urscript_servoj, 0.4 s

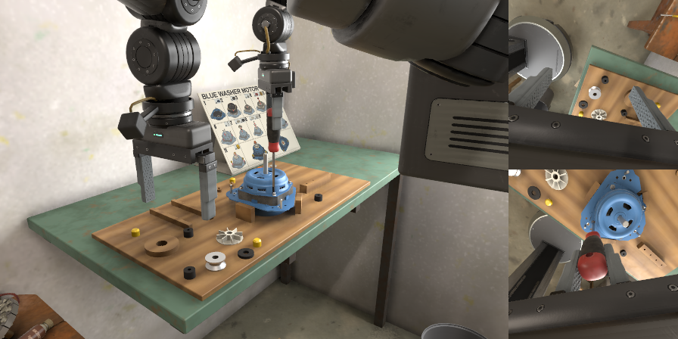R joints 123 10 -121 112 -56 22 -37, 464 -97 253, -1 -1 -100, 72 -69 0, 31. L joints 112 41 -114 130 -72 7 86, 420 271 205, 0 0 -100, 100 1 0, 110. Torso joints 767. Base. Camera 39 647 430, 51 -80 -32, -84 -54 -1
servoj([2.1487, 0.1751, -2.1124, 1.9589, -0.9776, 0.3870, -0.6384]) # right
rq_move(183) # right
servoj([1.9611, 0.7213, -1.9950, 2.2611, -1.2625, 0.1241, 1.5030]) # left
rq_move(0) # left
set_torso([0.767])
set_base([0.000, 0.000, 0.0000])

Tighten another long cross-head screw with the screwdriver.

servoj([2.2067, 0.1386, -2.1975, 1.9728, -0.8772, 0.3925, -1.6066]) # right
rq_move(254) # right
servoj([1.9622, 0.7214, -1.9945, 2.2619, -1.2629, 0.1252, 1.5038]) # left
set_base([0.000, 0.000, -0.0001])
